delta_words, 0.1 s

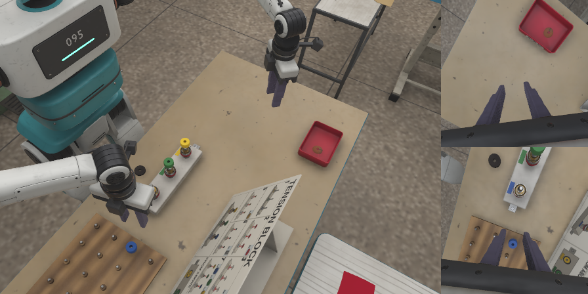R -186 826 343, 0 100 0, 95 0 -30, 40. L 187 786 725, 0 100 0, 21 0 -98, 44. Base. Camera 915, 3 83 56, 100 -3 0

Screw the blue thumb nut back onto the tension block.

R left 5 down 10 near 20 ccw 8 L right 0 B500500500
